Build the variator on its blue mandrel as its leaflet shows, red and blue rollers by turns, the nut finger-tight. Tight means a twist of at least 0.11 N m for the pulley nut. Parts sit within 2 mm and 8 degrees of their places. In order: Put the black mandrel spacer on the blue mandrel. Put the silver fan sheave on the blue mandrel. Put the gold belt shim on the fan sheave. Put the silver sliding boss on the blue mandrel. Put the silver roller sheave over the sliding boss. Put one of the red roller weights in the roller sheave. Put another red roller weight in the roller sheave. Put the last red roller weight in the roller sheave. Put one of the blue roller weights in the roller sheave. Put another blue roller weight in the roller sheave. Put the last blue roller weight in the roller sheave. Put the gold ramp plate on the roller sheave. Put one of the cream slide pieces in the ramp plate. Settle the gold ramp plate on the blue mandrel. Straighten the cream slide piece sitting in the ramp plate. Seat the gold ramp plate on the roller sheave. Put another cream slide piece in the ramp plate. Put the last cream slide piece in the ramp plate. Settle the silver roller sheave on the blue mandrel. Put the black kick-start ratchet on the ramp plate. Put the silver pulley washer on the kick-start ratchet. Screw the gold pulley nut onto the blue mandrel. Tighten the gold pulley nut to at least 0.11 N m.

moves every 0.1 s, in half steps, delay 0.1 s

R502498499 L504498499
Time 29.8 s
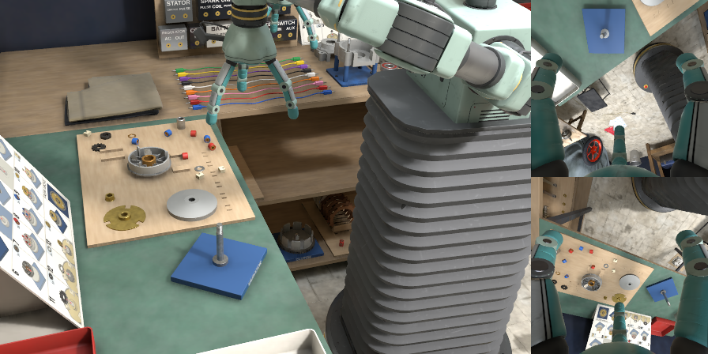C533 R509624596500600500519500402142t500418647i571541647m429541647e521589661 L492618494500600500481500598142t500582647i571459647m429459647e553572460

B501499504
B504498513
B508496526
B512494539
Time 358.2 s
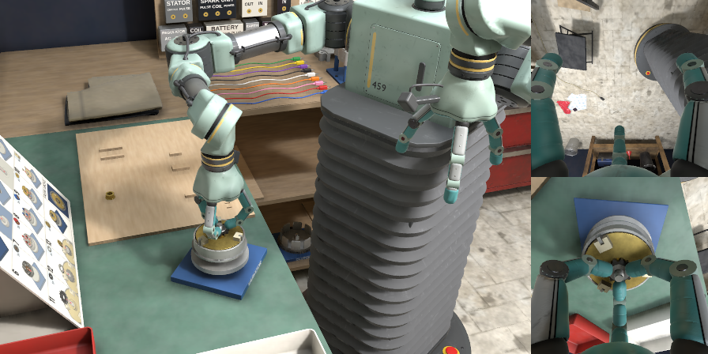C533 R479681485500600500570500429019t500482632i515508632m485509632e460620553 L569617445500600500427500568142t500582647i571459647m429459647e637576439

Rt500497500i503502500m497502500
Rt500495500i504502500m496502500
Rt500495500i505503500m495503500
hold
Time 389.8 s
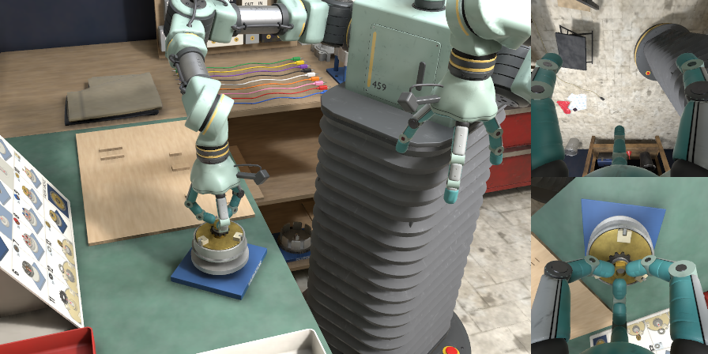C533 R479677485505600498429502430015t500486633i515509633m488507633e461599553 L569617445500600500427500568142t500582647i571459647m429459647e637575439

R501500504500604500500t500500499i499499499m501499499
R501500504500626500500t500503497i494496496m505496496
R501502504499640498500e492528508
R501500504498644499500t500504497
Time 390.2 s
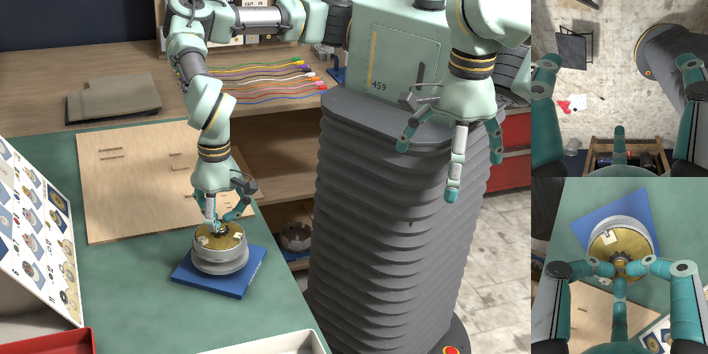C533 R479677485503600496401503489014t500485633i515508633m488507633e460601554 L569617445500600500427500568142t500582647i571459647m429459647e637575439

R501500504498646501500t500505497i493497497m505497496
R501500504500644500500m506497496
R501500504500644500500t500506496i492496496m507497495
R499500504500646500500
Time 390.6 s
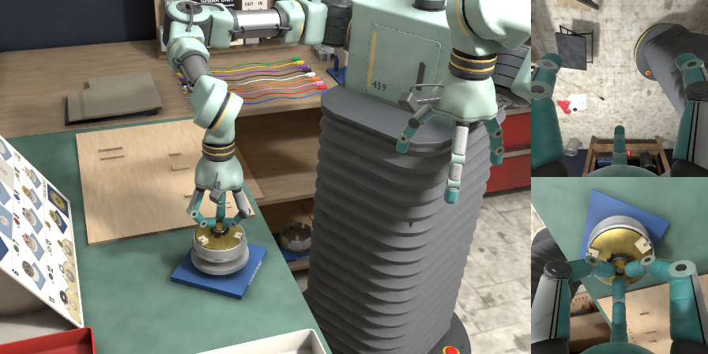C533 R479677485499600495425503566014t500485633i514508633m488506633e460604555 L570617445500600500427500568142t500582647i571459647m429459647e637575439

R499500504500646500500t500508495i492495494m509496494
R499500504500646500500
R499500504500646500500t500509494i491494494m510496493
R497500505500646500500
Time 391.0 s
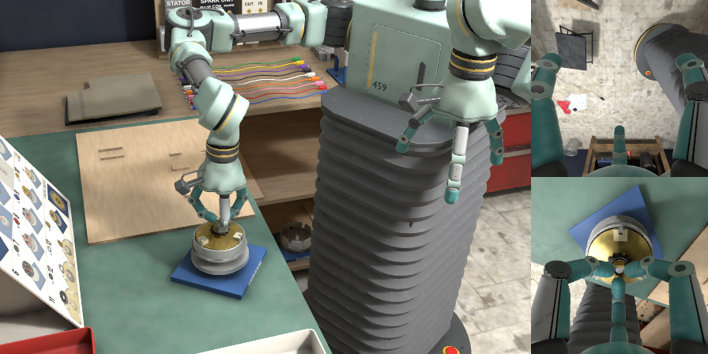C533 R479677485495600497500503600013t500485633i513508632m488505632e460607553 L569617445500600500427500568142t500582647i571459647m429459647e637575439

R497500505500646500500t500510493i490493493m512495492
R497500505500646500500
R497500505500644500500t500511493i490492492m513495491
R498500507500644500500
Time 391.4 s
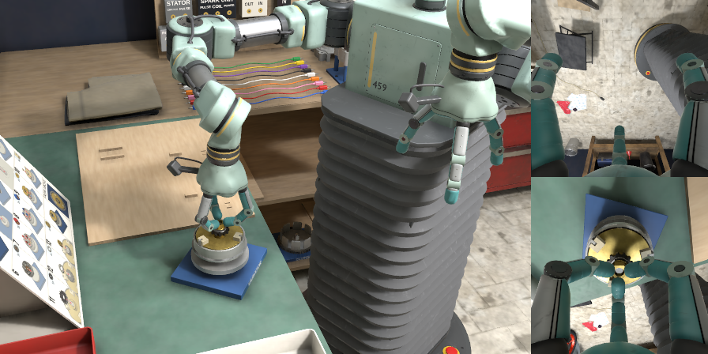C533 R479677485495600502575503567013t500485633i513508633m488505633e461611551 L570617445500600500427500568142t500582647i571459647m429459647e637575439

R498500507500646500500
R498500507500646500500
R498500509499646498500e503546497
R498500509499646498500e503546497
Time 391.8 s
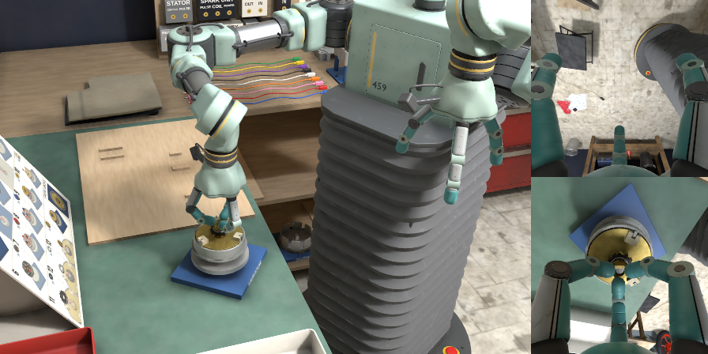C533 R479677484498600505599503489013t500485633i513508633m488506633e462616550 L569617445500600500427500568142t500582647i571459647m429459647e637575439

R498502509501646498500
R498502509501644498500
R500502508502632499500i491490492m514494490
R500502508500614500500
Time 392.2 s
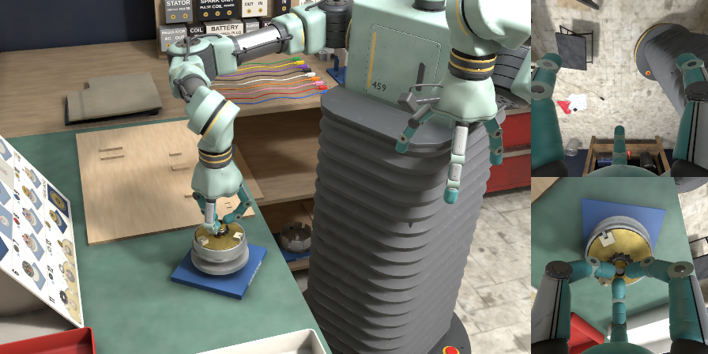C533 R479677485503600505559502419013t500486633i513509633m487506633e462622551 L569617445500600500427500568142t500582647i571459647m429459647e637575439

R500502508500576500500
hold
hold
R502502508501504498500
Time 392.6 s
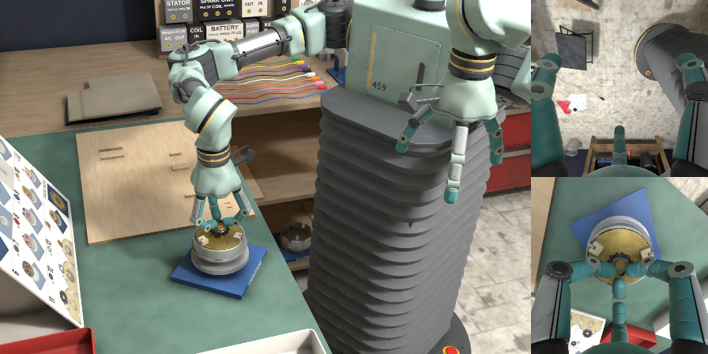C533 R478677485504600503530502405013t500486633i513509633m488506633e462625552 L569617445500600500427500568142t500582647i571459647m429459647e637575439

hold
hold
R501498504500498500500
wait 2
Ri491489492m514494490
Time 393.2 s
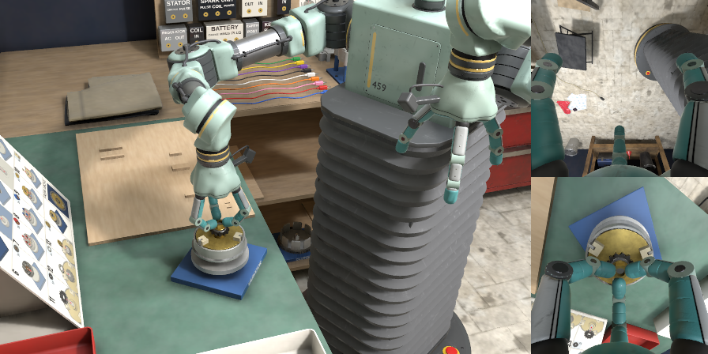C533 R478677485504600504529502404013t500486633i513508633m488506633e462625552 L569617445500600500427500568142t500582647i571459647m429459647e637575439

R501498504500500500500
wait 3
R502500506500494500500t500507495i493493495m510496494
R502500508500486500500t500502499i498498499m503499499
R502502508500458500500t500499500i501500500m499500500
R502502508502428499500t500497500i502501500m498501500
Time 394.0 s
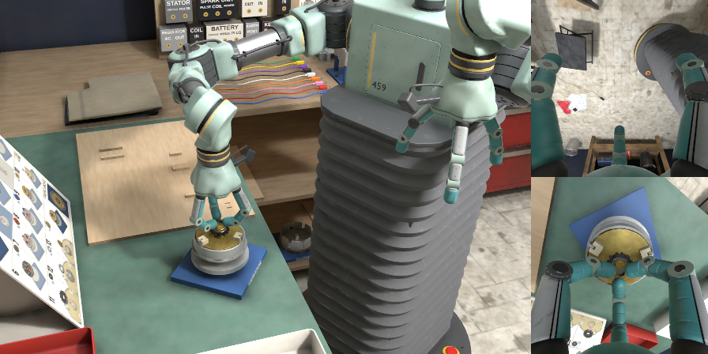C533 R478677485503600504533502406013t500486633i513508633m487506633e462624552 L569617445500600500427500568142t500582647i571459647m429459647e637575439

R503502505502396499500t500495500i504502500m497502500
R503500503502374499500t500494500i505503500m496503500
R502498501500362500500t500494500i506503500m495504499
R503496503500358500500t500496500i503501500m496504499
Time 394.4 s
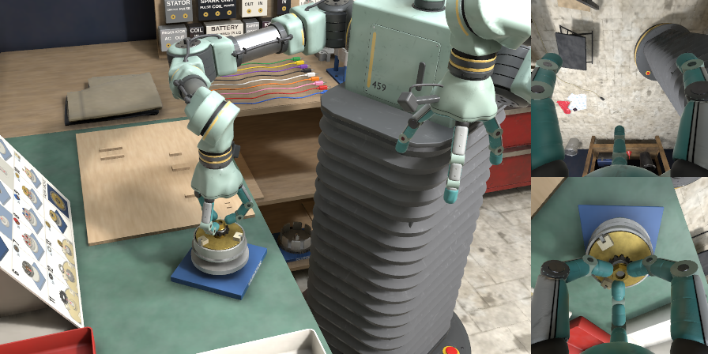C533 R479678485501600506580503440023t500481633i517511633m483508633e462619550 L569617445500600500427500568142t500582647i571459647m429459647e637575439

R503496503500358500500
R501496504500358500500m500501500
R501498504500358500500
R501498504500358500500
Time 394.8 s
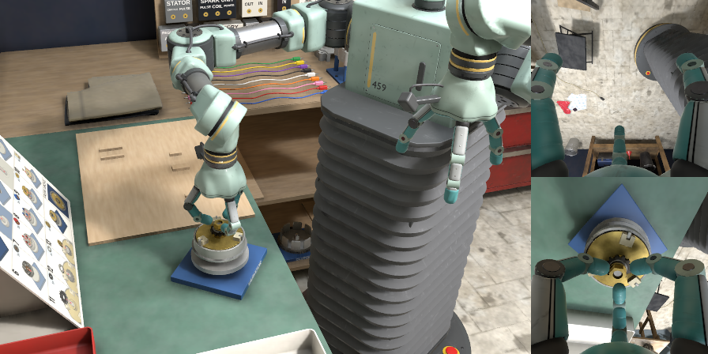C533 R479678485496600505598503519029t500478633i520511633m480512632e461613550 L569617445500600500427500568142t500582647i571459647m429459647e637575439

R501496504500358500500
R499496504500358500500
R499496504500358500500
R499498504500358500500
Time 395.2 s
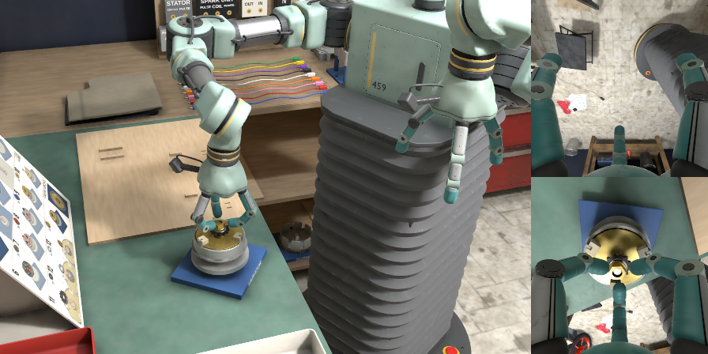C533 R479678485494600501552503585029t500477633i519511633m480511632e461608552 L569617445500600500427500568142t500582647i571459647m429459647e637575439

R501498504500356500500
R501498504500356500500e495490512
R499496504500358500500
R499498504500358500500
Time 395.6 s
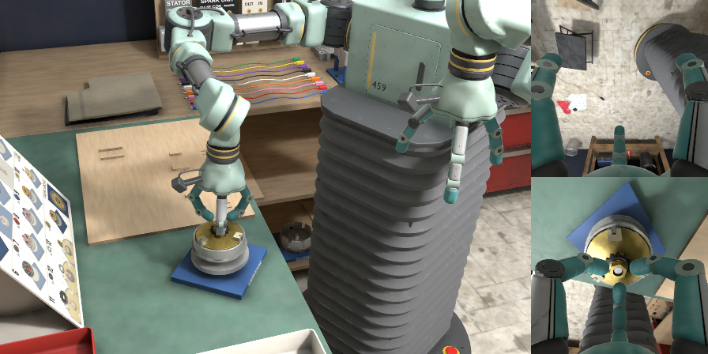C533 R479678485496600496472502596029t500477633i520511633m480511632e460605554 L569617445500600500427500568142t500582647i571459647m429459647e637575439

R499498502500358500500
R501498502500358500500
R499496502500358500500
R499496502500358500500
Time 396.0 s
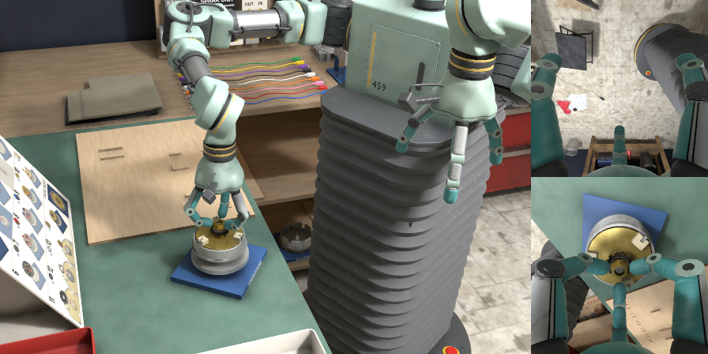C533 R479678485500600494410502545029t500477633i520511633m480511632e460602555 L569617445500600500427500568142t500582647i571459647m429459647e637575439

R499498502500356500500
R501498502500358500500
R501498502500370500500
R501496502500388500500t500505500i496498500m503498500
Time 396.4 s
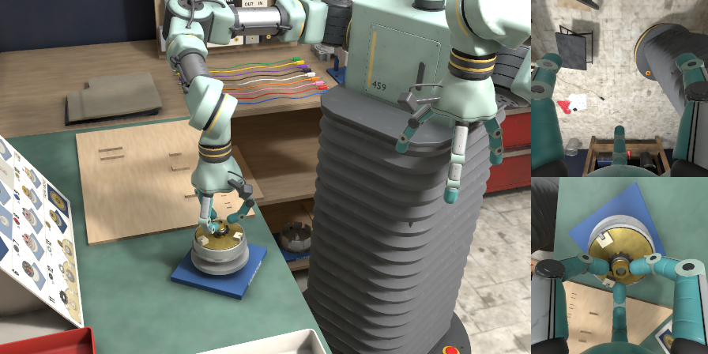C533 R479678485504600496407502464029t500477633i520511633m480511632e461600554 L569617445500600500427500568142t500582647i571459647m429459647e637575439

R501496502500422500500i495497500m504498500
R501498502500454500500t500505500m504498500
R501498502500480500500t500504500i495497500m504498500
R499498504500498500500t500504500i499500500m504498500
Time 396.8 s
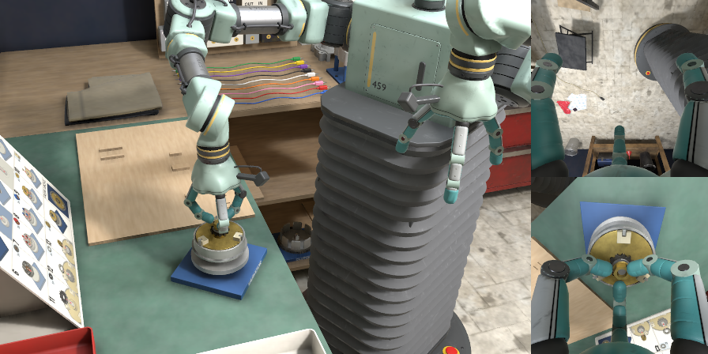C533 R479678485505600498431503428020t500483633i515509633m484509632e461599553 L569617445500600500427500568142t500582647i571459647m429459647e637575439

R501498504500532500500t500504500m504497500
R499498504500568500500t500504500m504497500
R501500504500604500500t500504500m500499500
R501500504500626500500t500501498i497498498m502498498
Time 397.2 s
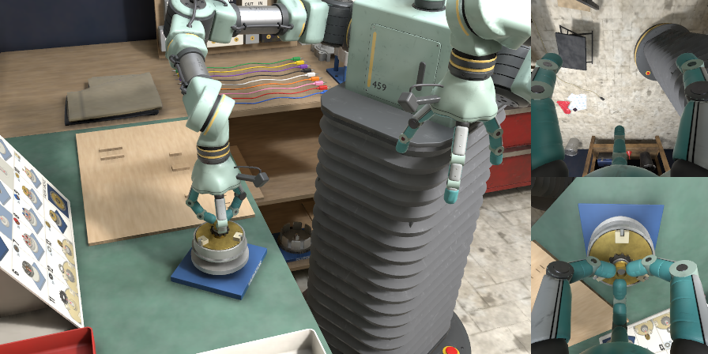C533 R479677485505600497417503444015t500486633i516509633m487508633e461599554 L569617445500600500427500568142t500582647i571459647m429459647e637575439

R501500504500638500500t500503496i494496496m504497496
R499500504498644501500t500503497m505497497
R501500504498646501500i493497496
R499500504498646501500t500505497i492497496
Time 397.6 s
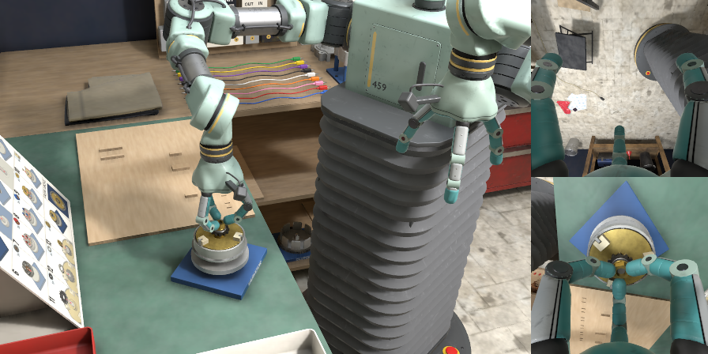C533 R479678485501600495402502520015t500486633i516508633m487507632e460601555 L569617445500600500427500568142t500582647i571459647m429459647e637575439

R499500504499646498500i491497495m506498497
R499500504499644498500t500506496i491496495e500528494
R500500506500644500500t500507495m507498496
R500500506500644500500t500508495i491495495m508497496
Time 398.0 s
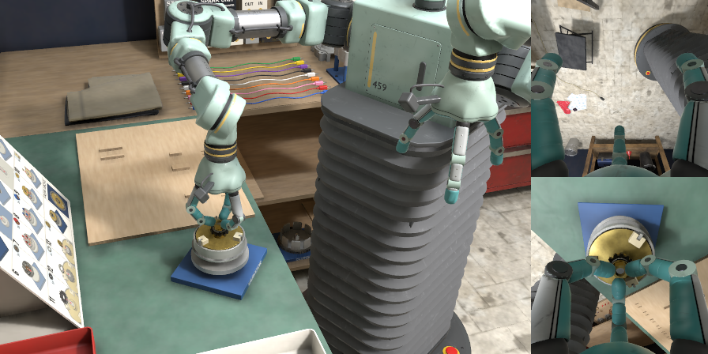C533 R479678485497600495450503586014t500485633i514508633m488506632e460605554 L570617445500600500427500568142t500582647i571459647m429459647e637575439

R500500506500646500500
R500500506500646500500t500509494i491494494m509496495
R500500506500646500500t500510493i491494493m510496493
R500500506500646500500
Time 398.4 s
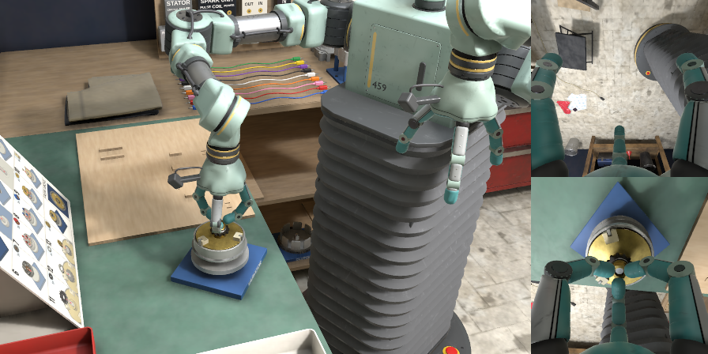C533 R479677485494600499531503595013t500485633i513508633m487506632e461608552 L569617445500600500427500568142t500582647i571459647m429459647e637575439

R500502506500646500500t500511492i491493492m512496492
R500500506501646498500
R500500508501646498500
R500500508501646498500
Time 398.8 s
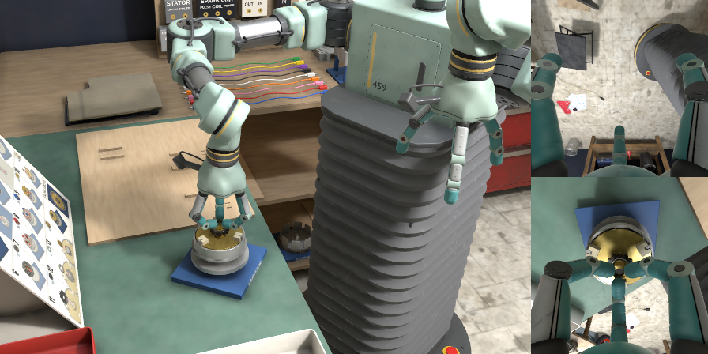C533 R479678485496600503592503540013t500485633i513508632m487506632e461612550 L569617445500600500427500568142t500582647i571459647m429459647e637575439

R500500508500644500500
R500500508500644500500
R501500510500646500500i491491492e502548501
R501502510501644498500e502548506
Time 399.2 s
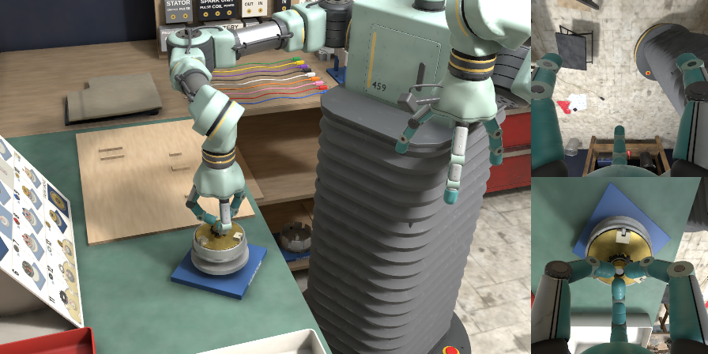C533 R479678485499600505591503459013t500486633i513508632m487506632e461618551 L569617445500600500427500568142t500582647i571459647m429459647e637575439

R501502510501632498500e503546503
R502502508501614498500
R502502508502576499500
R502502508500540500500
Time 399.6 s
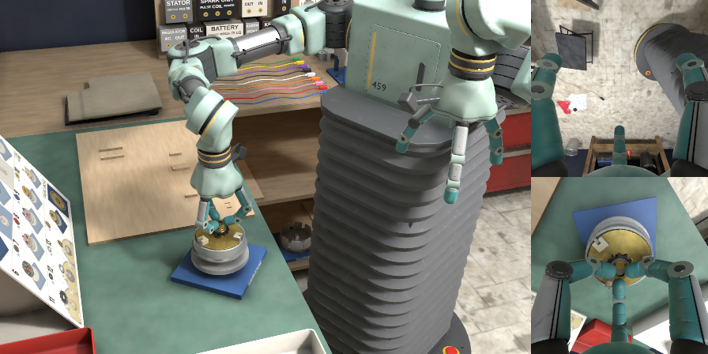C533 R479678485504600504539502408013t500486632i513508632m487507632e462624552 L569617445500600500427500568142t500582647i571459647m429459647e637575439

hold
hold
Ri492490492
hold
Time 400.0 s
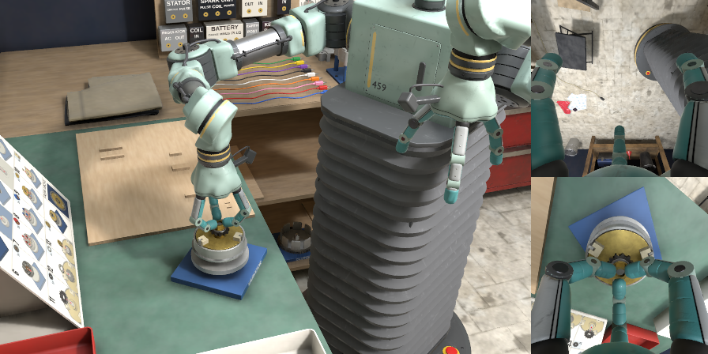C533 R479678485504600503529502404013t500486632i513508632m487507632e462625552 L569617445500600500427500568142t500582647i571459647m429459647e637575439

R501498504500500500500
hold
hold
hold
R501498504500500500500
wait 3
R502500506499494498500t500507495i493493495m509496494
R502500508501484498500t500502499i498498499m503499499
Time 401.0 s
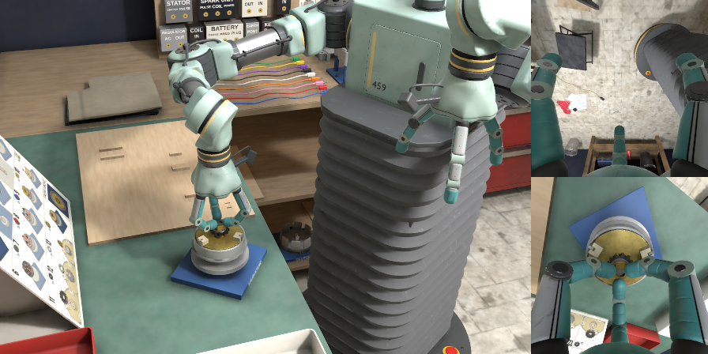C533 R479678485503600503529502404013t500486632i513508632m487507632e462625552 L569617445500600500427500568142t500582647i571459647m429459647e637575439

R502500508501458498500t500499500i501500500m499500500
R503502505502426499500t500497500i502501500m498501500
R503502505500396500500t500495500i504502500m497502500
R503500503500374500500t500494500i505503500m497502500
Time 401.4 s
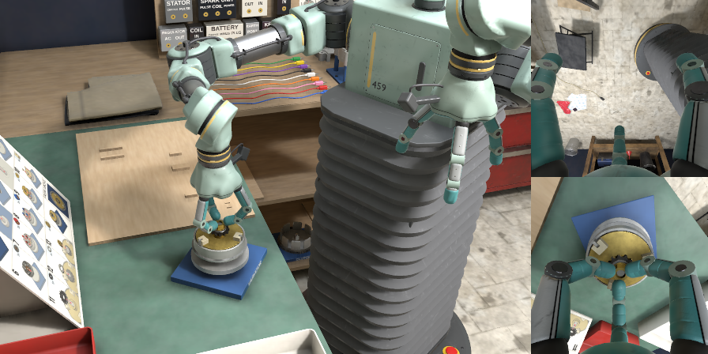C533 R479678485503600505560502420018t500484632i515509633m484508633e462622551 L569617445500600500427500568142t500582647i571459647m429459647e637575439

R503498503500362500500t500494500i505503500m496504500
R503496503500358500500i503501500
R501496504500358500500
R501496502500358500500
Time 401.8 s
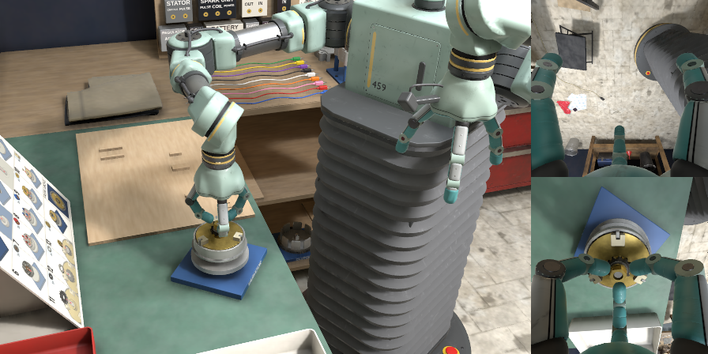C533 R479678485498600505599502488028t500478632i519511633m480512633e461616550 L569617445500600500427500568142t500582647i571459647m429459647e637575439

R501498502500358500500m501500500
R501498504500358500500m501499500
R501496504500358500500
R499496504500358500500
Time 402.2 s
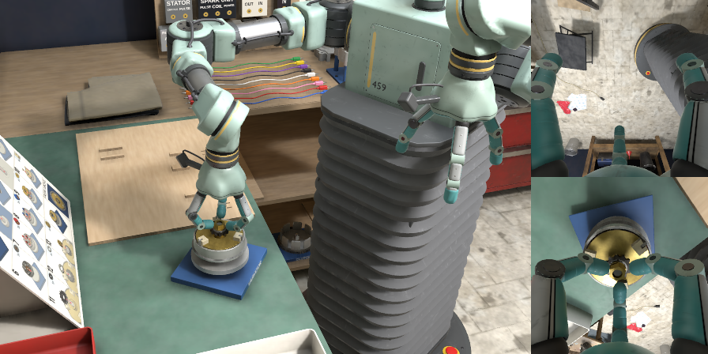C533 R479678485495600503576502565028t500478632i519511633m481511633e461610551 L569617445500600500427500568142t500582647i571459647m429459647e637575439

R501496504498358501500
R501498504498358501500
R501498504498356501500
R499498504500356500500
